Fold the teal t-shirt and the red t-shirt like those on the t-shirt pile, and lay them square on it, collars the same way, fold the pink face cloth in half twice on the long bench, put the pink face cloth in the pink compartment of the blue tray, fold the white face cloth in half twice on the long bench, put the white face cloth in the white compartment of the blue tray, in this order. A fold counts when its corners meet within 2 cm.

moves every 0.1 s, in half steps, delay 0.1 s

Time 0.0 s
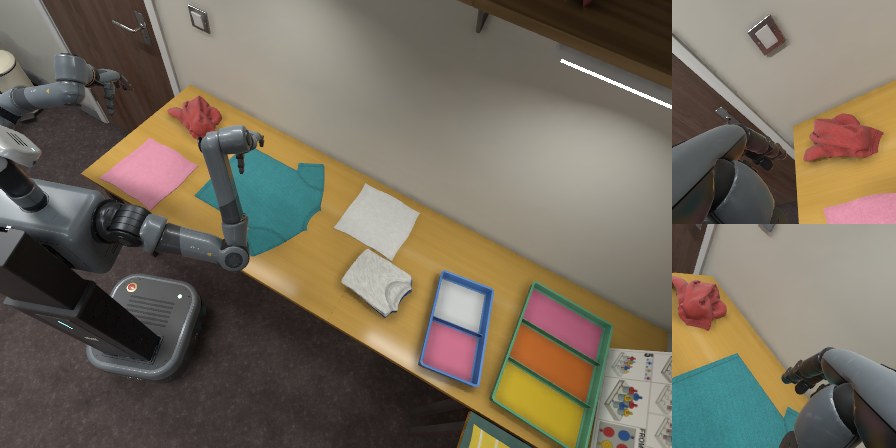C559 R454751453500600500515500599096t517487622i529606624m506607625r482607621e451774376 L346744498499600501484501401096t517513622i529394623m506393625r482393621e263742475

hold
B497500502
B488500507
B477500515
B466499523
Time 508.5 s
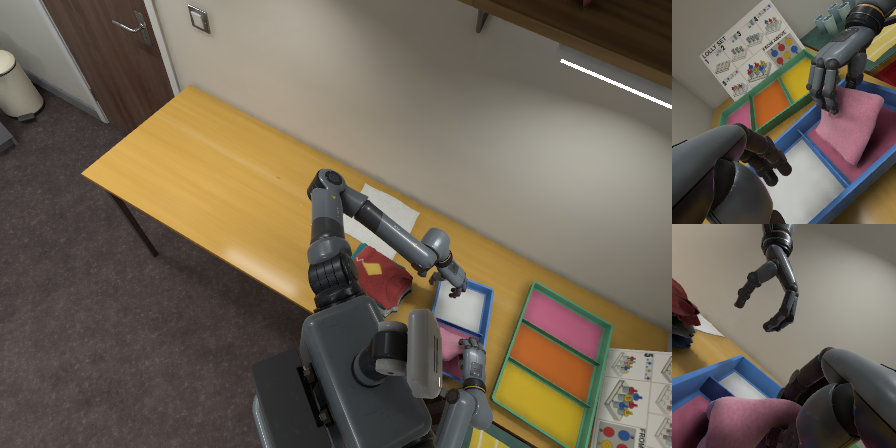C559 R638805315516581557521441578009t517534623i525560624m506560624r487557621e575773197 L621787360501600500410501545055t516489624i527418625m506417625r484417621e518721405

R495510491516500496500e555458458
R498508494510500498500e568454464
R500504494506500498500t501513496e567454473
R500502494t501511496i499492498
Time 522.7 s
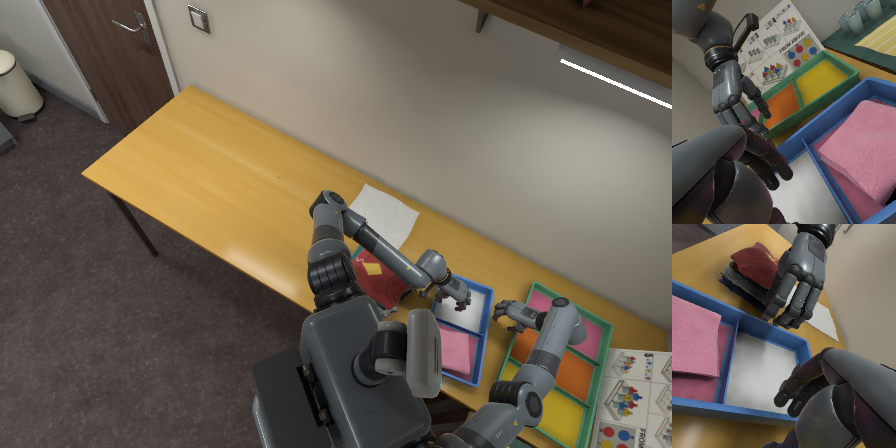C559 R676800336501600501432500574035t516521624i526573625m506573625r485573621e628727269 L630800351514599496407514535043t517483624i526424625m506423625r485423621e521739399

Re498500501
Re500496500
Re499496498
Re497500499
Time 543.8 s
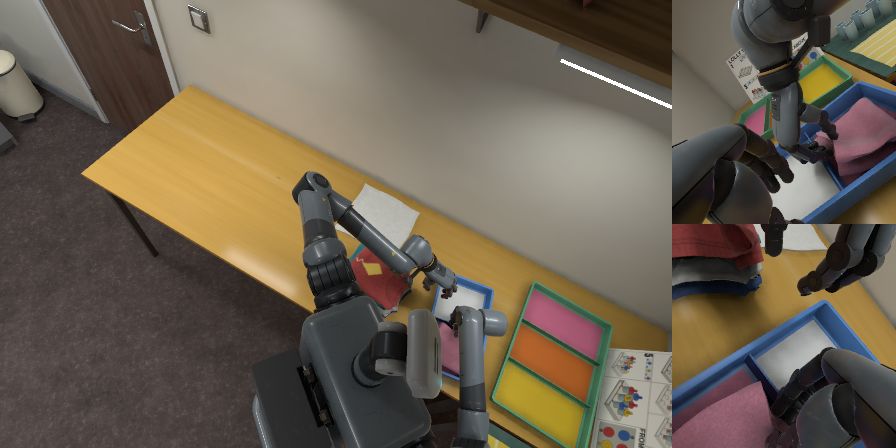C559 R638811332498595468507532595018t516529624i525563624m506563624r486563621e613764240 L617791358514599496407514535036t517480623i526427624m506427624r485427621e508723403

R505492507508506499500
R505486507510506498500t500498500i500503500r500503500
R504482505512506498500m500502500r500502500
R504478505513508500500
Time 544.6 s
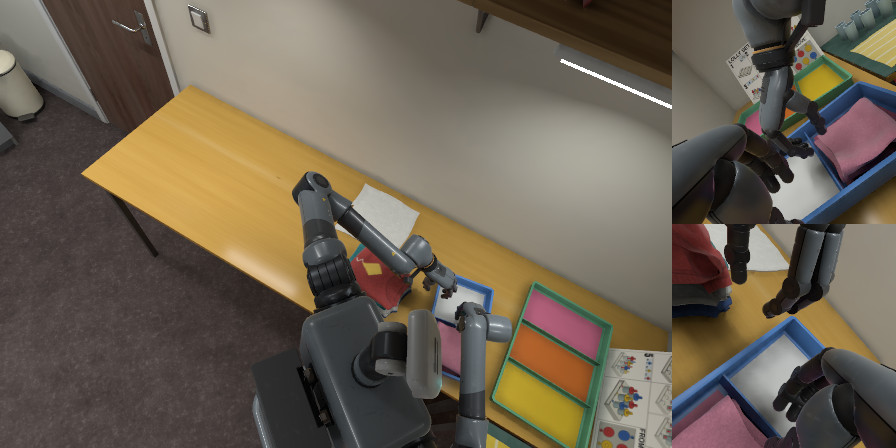C559 R640804336498599484517516597026t516526624i525568624m506568625r486568621e611766236 L617791358514599496407514535036t517480623i526427624m506427624r485427621e508723403

R510472505514496497500t500498500m500502500
R510470505514492497500i500501500r500501500
R512468504515490499500
R512474504513490500500
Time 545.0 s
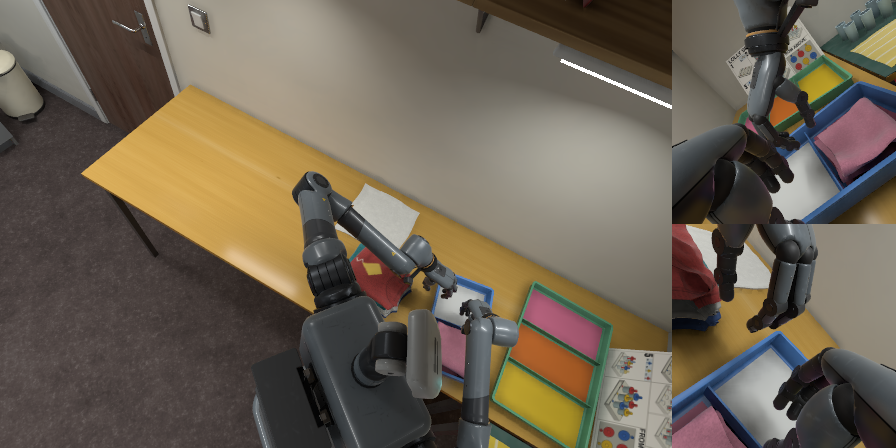C559 R642797337500600494513506599029t516524624i526569625m506570625r485570621e611766234 L617791358514599496407514535036t517480623i526427624m506427624r485427621e508723403

R510484503508492499500
R505490502
R501496502
hold
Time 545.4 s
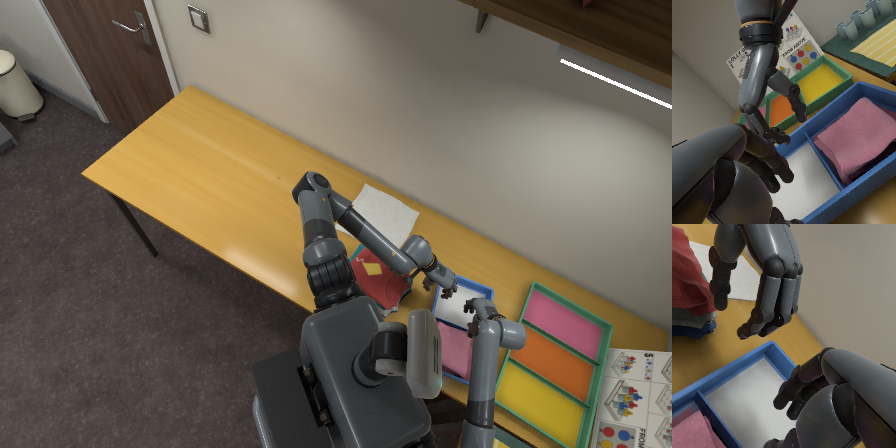C559 R644794338501600499509501600030t516524624i526570625m506570625r485570621e613765233 L617791358514599496407514535036t517480623i526427624m506427624r485427621e508723403

hold
R503502497504500499500t501498500i500502500m500502500r500502500
R508504493506498500500
R513506489508496499500t500492500i501508500m500507500r499508500
R519508487511496500500t500498500i500502500m500502500r500502500
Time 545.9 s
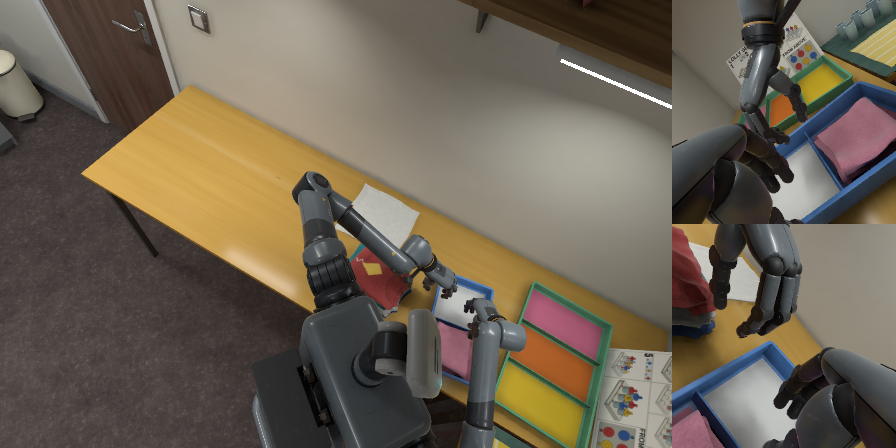C559 R644795338501600502508498600032t517523624i526571625m506571625r485571621e612765231 L617791358514599496407514535036t517480623i526427624m506427624r485427621e508723403

R522510485513496500500t500494500i501506500m500506500r499506500
R522510485515496499500t500498500i500501500m500501500r500501500
R519510487515496499500t500493500i501507500m500507500r499507500
R517510487515498499500t500498500i500501500m500501500r500501500
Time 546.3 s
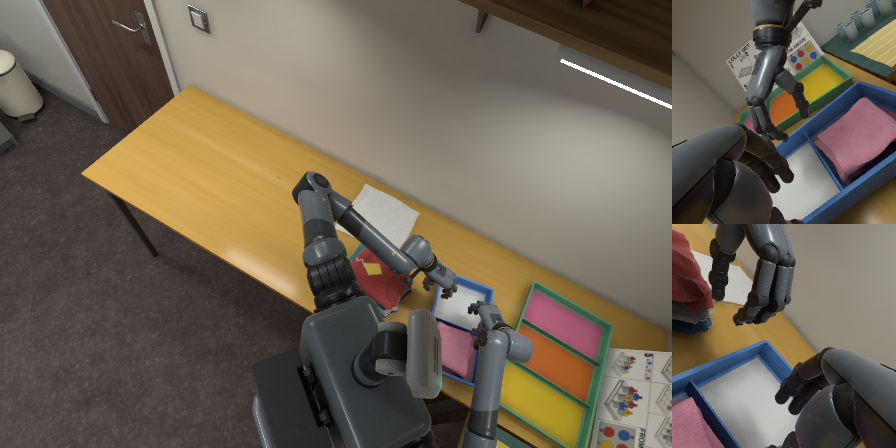C559 R649797335501599511505489599044t517517624i526577625m506577625r485577621e611766227 L617791358514599496407514535036t517480623i526427624m506427624r485427621e508723403

R514510491513498500500t500494500i501506500m500506500r499506500
R512514491513498500500t500498500i500501500m500502500r500501500
R511516494513496500500t500493500i501507500m500507500r499507500
R511518496511496500500t500498500i500502500m500502500r500502500
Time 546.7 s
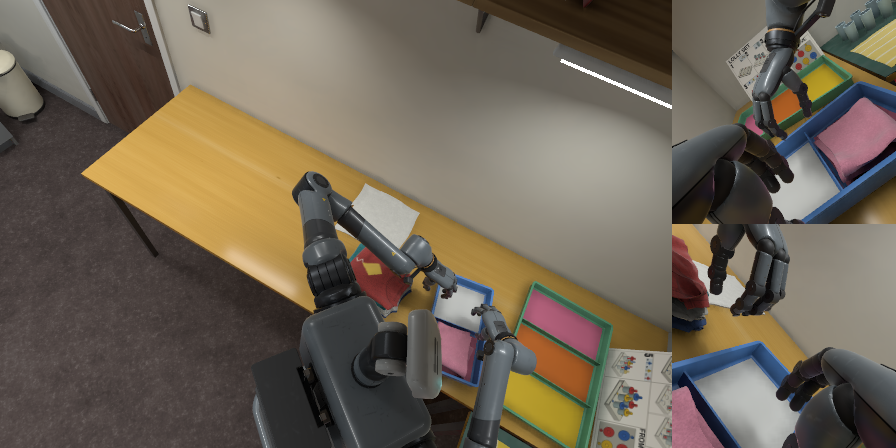C559 R652799333501598521503479598054t517512624i527582625m506582625r484582621e609767223 L617791358514599496407514535036t517480623i526427624m506427624r485427621e508723403

R511516496511498500500t500494500i501506500m500506500r499506500
R511516496510498498500t500498500i500502500m500502500r500502500
R508514497508498499500t500493500i501507500m500507500r499507500
R504508499t500489500i501511500m500511500r499511500
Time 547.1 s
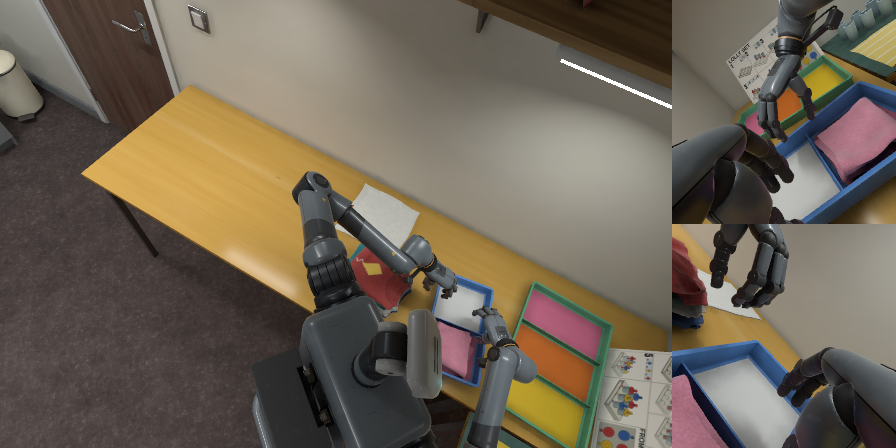C559 R654803333501596529500471596064t517507624i527587625m506587625r484587621e608767221 L617791358514599496407514535036t517480623i526427624m506427624r485427621e508723403

R501504497503500501500t500484499i501512501m500515500r499515500
Rt500485498i501510500m500515500r499514499
Ri501508498
hold
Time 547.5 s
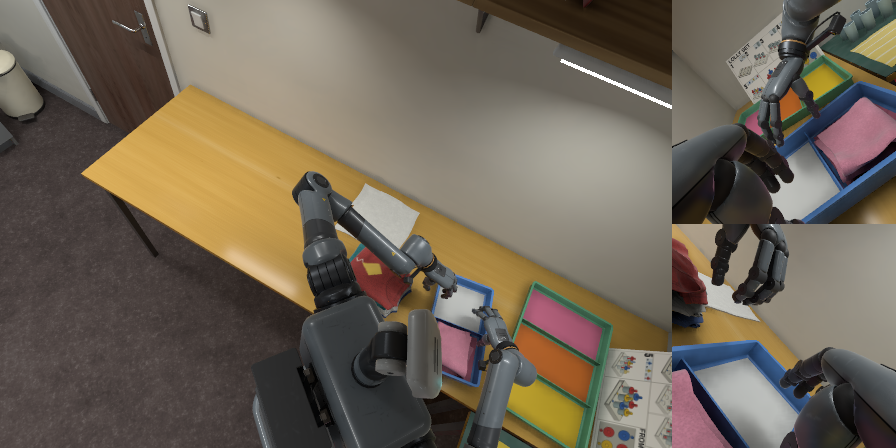C559 R655804332501595531500469595094t516491623i529601625m506603625r482603621e607768221 L617791358514599496407514535036t517480623i526427624m506427624r485427621e508723403

hold
hold
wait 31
R500504500
R500508500
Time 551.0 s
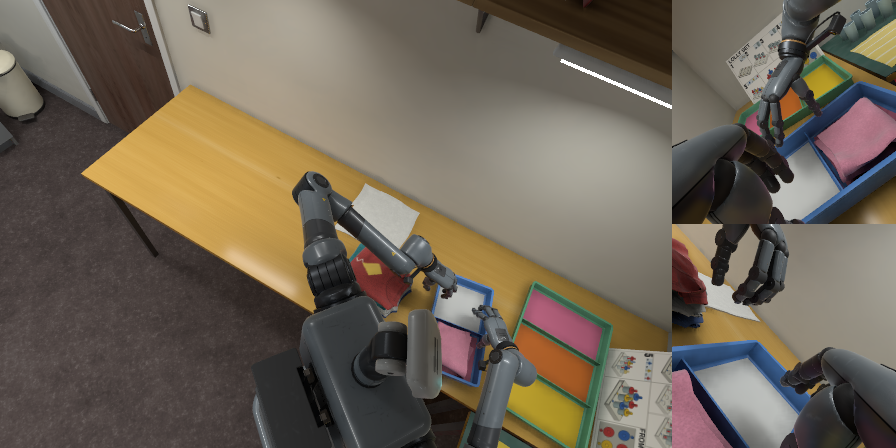C559 R655804332501595531500469595096t516487622i529602625m506607625r482606621e607768221 L617791358514599496407514535036t517480623i526427624m506427624r485427621e508723403

R499512503
R499516503
R500520500
R501524497
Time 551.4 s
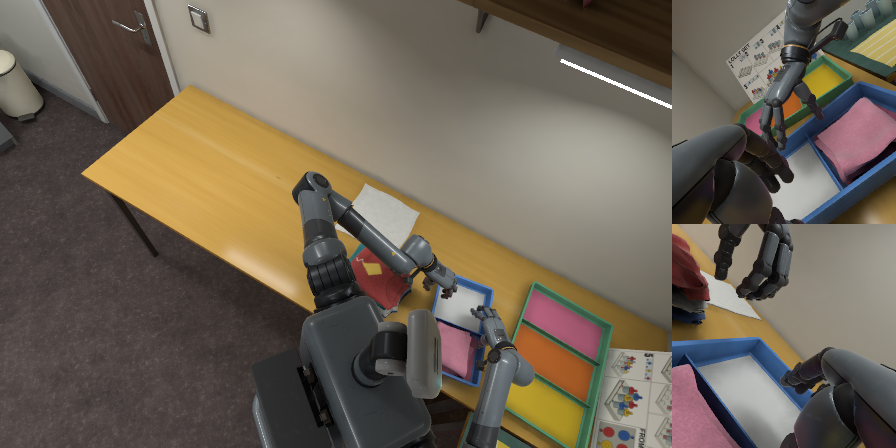C559 R655807333500595531500469595096t516487622i529602625m506607625r482606621e607768222 L617791358514599496407514535036t517480623i526427624m506427624r485427621e508723403

R502524499
R500524500
R501522502
R501520502
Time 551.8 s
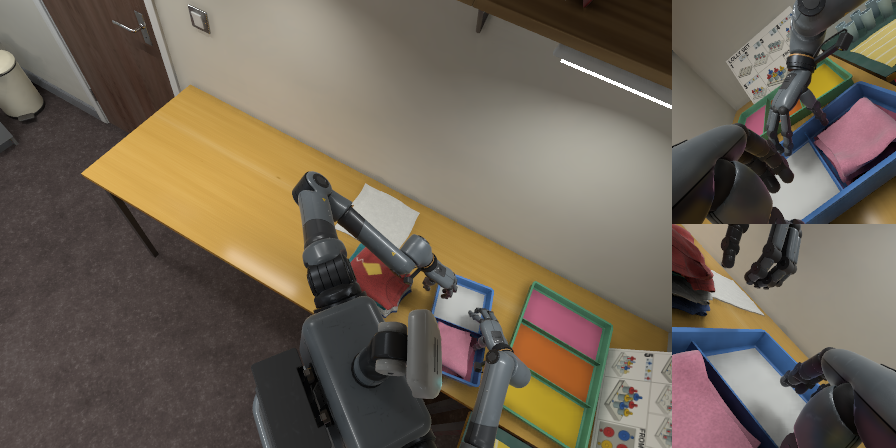C559 R655812333500595531500469595096t516487622i529602625m506607625r482606621e606769222 L617791358514599496407514535036t517480623i526427624m506427624r485427621e508723403

R502516499
R502510499
hold
R501502504
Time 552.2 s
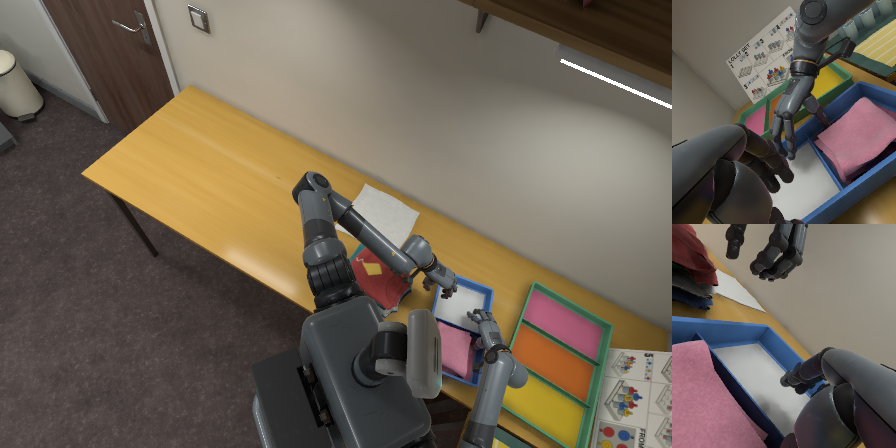C559 R655815333500595531500469595096t517487622i529602625m506607625r482606621e606769223 L617791358514599496407514535036t517480623i526427624m506427624r485427621e508723403

R502502506
R503500508t501500500
R501500508501498502500
R501500508
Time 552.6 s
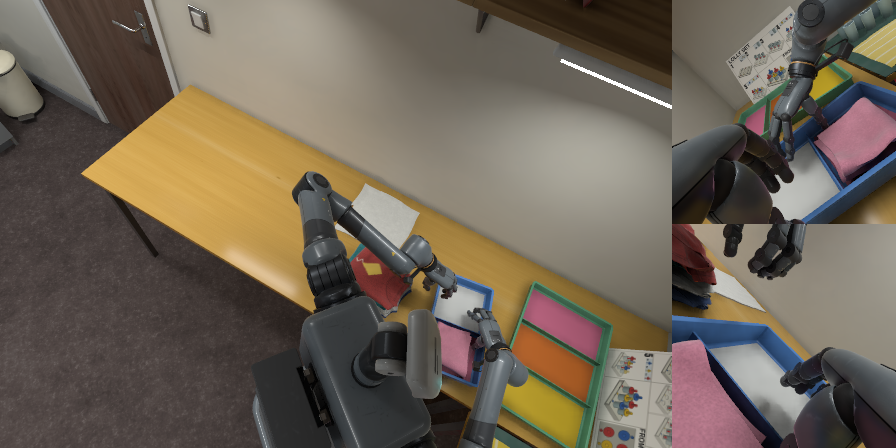C559 R656815334500595531500469595096t517486622i529602625m506607625r482606621e606769224 L617791358514599496407514535036t517480623i526427624m506427624r485427621e508723403

R501502508499500503500t500501500
R501502508499500503500
R501500508
R501500508501500502500
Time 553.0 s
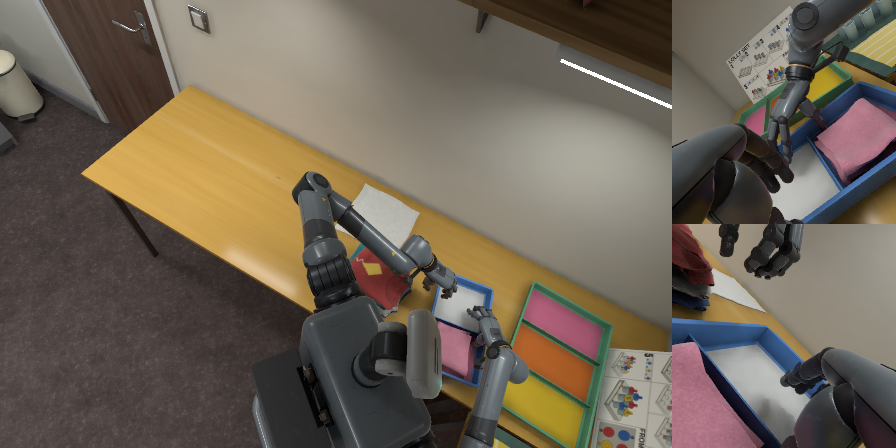C559 R656815336498595530500470595096t517487621i529602625m506607625r482606621e608768226 L617791358514599496407514535036t517480623i526427624m506427624r485427621e508723403

R500500506
Rt500501500
hold
hold
Rt500501500
Rt500502500
hold
Rt500503500
Rt500504501
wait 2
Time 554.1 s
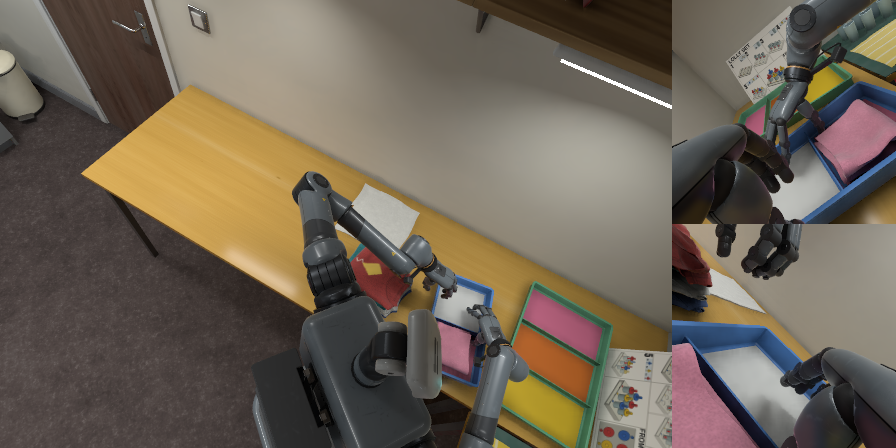C559 R656815337498595531500469595096t518491622i529602625m506607625r482606621e608768227 L617791358514599496407514535036t517480623i526427624m506427624r485427621e508723403

hold
hold
hold
hold
hold
hold
hold
Rt499500500
hold
hold
hold
hold
hold
Rt500499500
Rt501499500
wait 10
R501500502501498502500
R501500504
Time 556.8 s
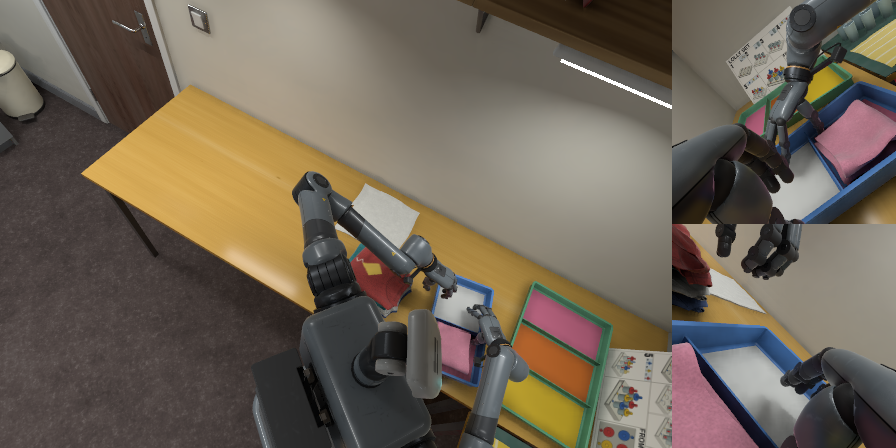C559 R656815337498595531500469595096t518492622i529602625m506607625r482606621e608768227 L617791358514599496407514535036t517480623i526427624m506427624r485427621e508723403

R502500506
R501500508501500502500
R500500511t499500500
R500500511501500502500
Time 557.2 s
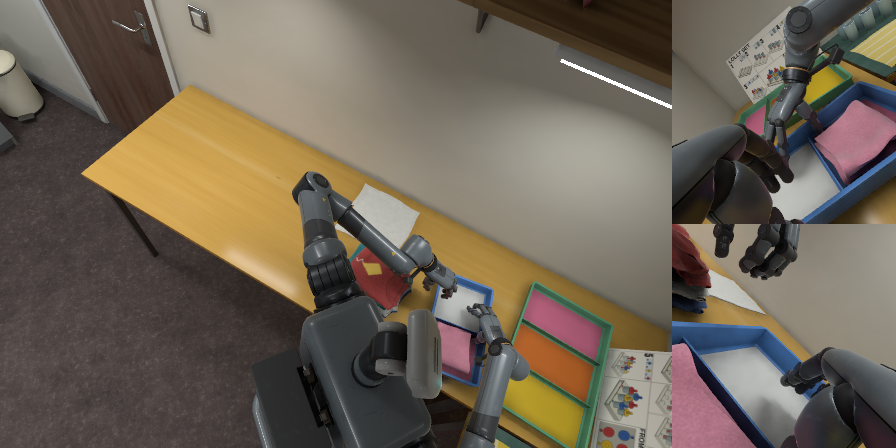C559 R656815338496595531500469595096t518492622i529602625m506607625r482606621e609768229 L617791358514599496407514535036t517480623i526427624m506427624r485427621e508723403

R501500508501500502500
R500500506499498503500
R501500504
R501498504501500502500
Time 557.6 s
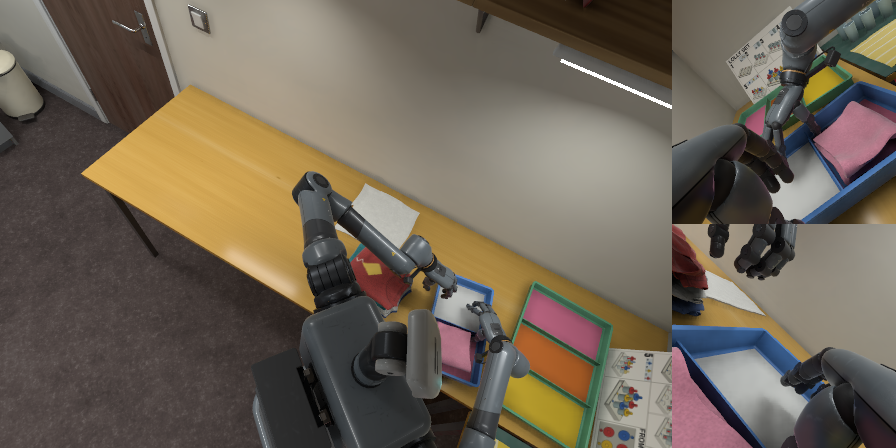C559 R656815340494595530500469595096t517491622i529602625m506607625r482606621e610767231 L617791358514599496407514535036t517480623i526427624m506427624r485427621e508723403

hold
R498500501
Rt500497500
Rt500496500
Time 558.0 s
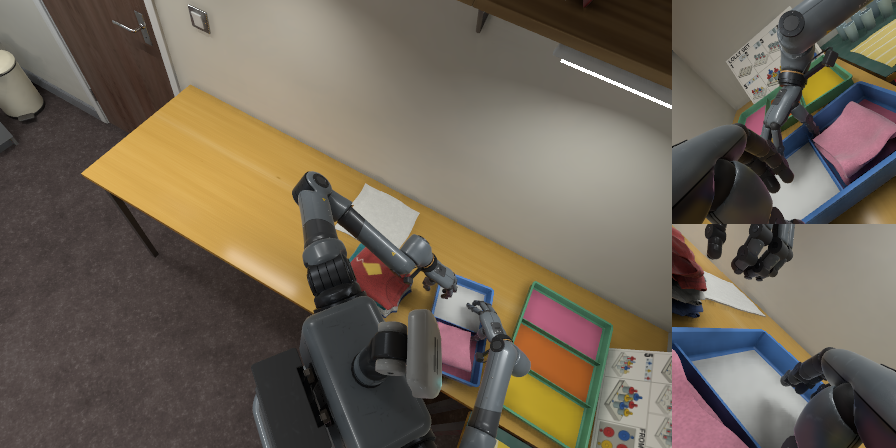C559 R656815340494595531500469595096t517492622i529602625m506607625r482606621e610767231 L617791358514599496407514535036t517480623i526427624m506427624r485427621e508723403

Rt500496500
Rt500498499
Rt500498499
hold
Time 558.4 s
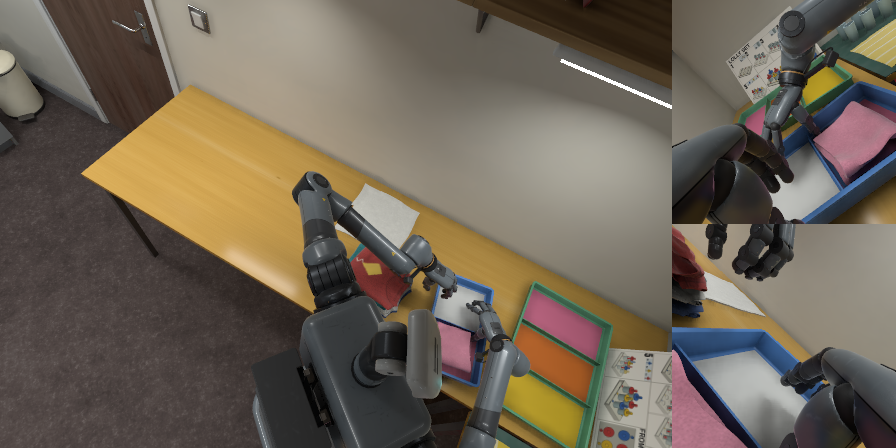C559 R656815340494595531500469595096t517488622i529602625m506607625r482606621e610767231 L617791358514599496407514535036t517480623i526427624m506427624r485427621e508723403

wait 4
Rt500501500
hold
Rt500502500
hold
Rt500502500
Rt501503501
Rt501503501
hold
hold
Rt500501500
hold
hold
hold
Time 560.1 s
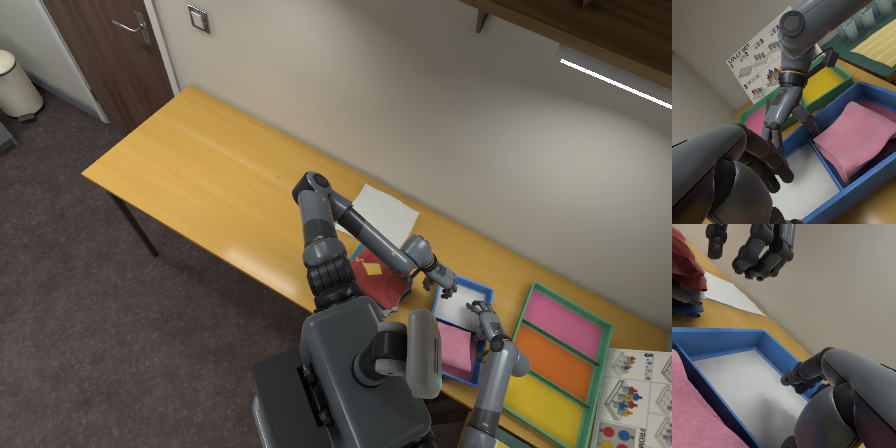C559 R656815340494595531500469595096t517492622i529603624m506607625r482606621e610767231 L617791358514599496407514535036t517480623i526427624m506427624r485427621e508723403

hold
hold
Rt499501500
hold
Rt499500500
hold
Rt500499500
Rt500496500
Rt500496500
Rt500496500
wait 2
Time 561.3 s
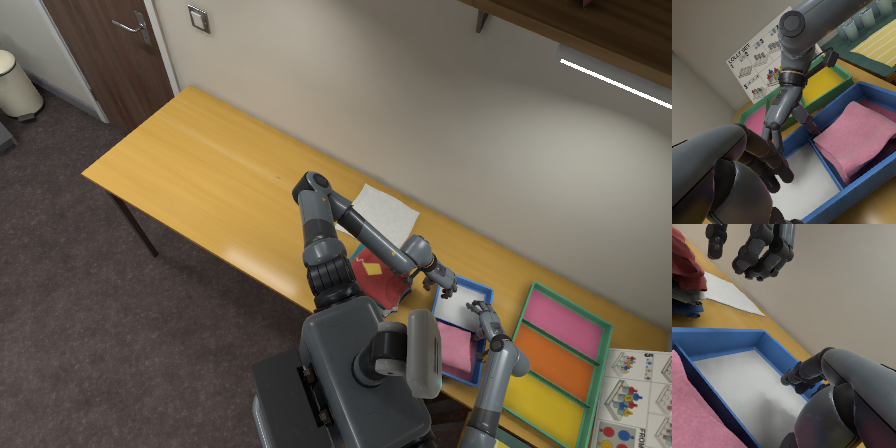C559 R656815340494595531500469595096t517488622i529603624m506607625r482606621e610767231 L617791358514599496407514535036t517480623i526427624m506427624r485427621e508723403

hold
R500498500504500501500
R501496497510498503500
R501494497513498506500
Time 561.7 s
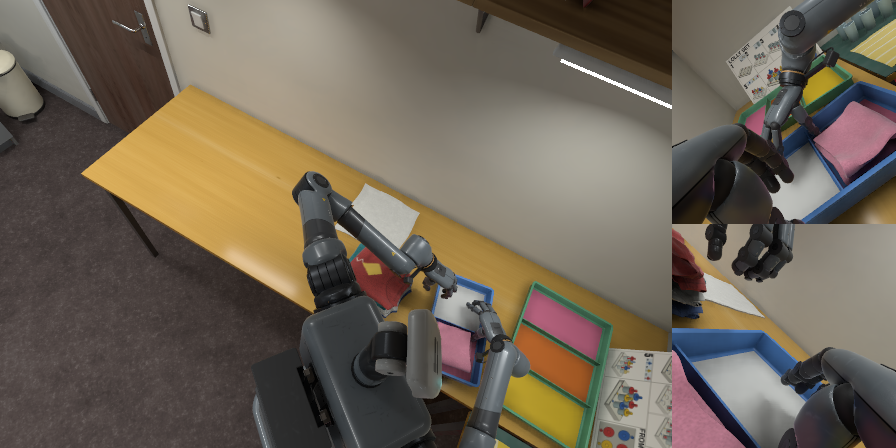C559 R656815341493594533500467594096t517487622i529604624m506607625r482606621e610767231 L617791358514599496407514535036t517480623i526427624m506427624r485427621e508723403

R502492495516498509500
R501492496516496509500
R499492496516496509500
R498496501512496509500
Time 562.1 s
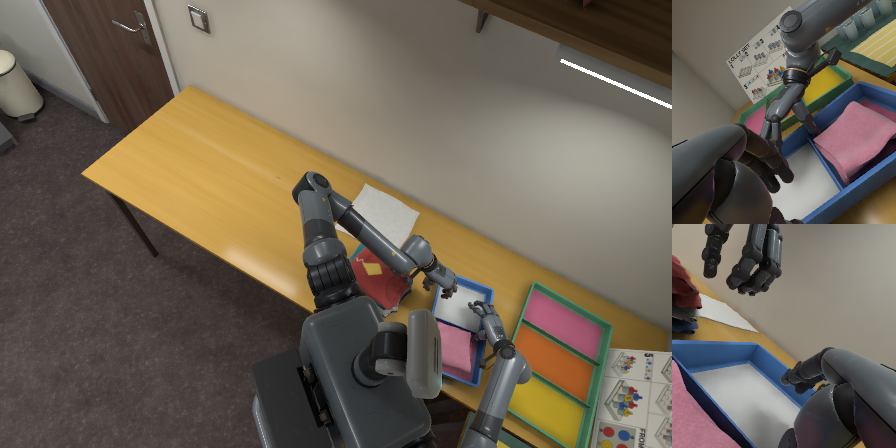C559 R656813340487589543500457590096t517487622i529604624m506607625r482606621e609768230 L617791358514599496407514535036t517480623i526427624m506427624r485427621e508723403

R499498503507496508500
R499496504507496506500
R499498504507496506500
R499498504504496505500
